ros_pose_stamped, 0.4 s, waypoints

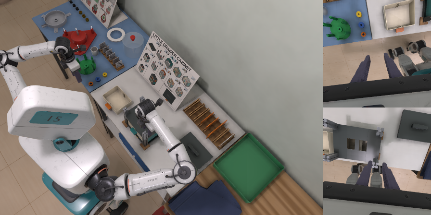R 378 -151 225, 2 0 -100, -18 -98 0, 32. L 349 339 247, 0 0 -100, -18 -98 0, 44. Base. Camera 30 -464 1402, 37 26 -89, 65 -76 5
right_pose: {position: {x: 0.3782, y: -0.1508, z: 0.2251}, orientation: {x: -0.996, y: 0.092, z: -0.011, w: 0.001}}
right_gripper: {position: 0.0321}
left_pose: {position: {x: 0.3489, y: 0.3395, z: 0.2468}, orientation: {x: -0.996, y: 0.091, z: -0.001, w: 0.002}}
left_gripper: {position: 0.0441}
base: {forward: 0.0000, left: 0.0000, turn_left: 0.000}

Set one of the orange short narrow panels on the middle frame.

right_pose: {position: {x: 0.5109, y: -0.2334, z: 0.2038}, orientation: {x: -0.991, y: 0.092, z: -0.096, w: -0.008}}
left_pose: {position: {x: 0.3491, y: 0.3392, z: 0.2467}, orientation: {x: -0.996, y: 0.091, z: -0.001, w: 0.002}}
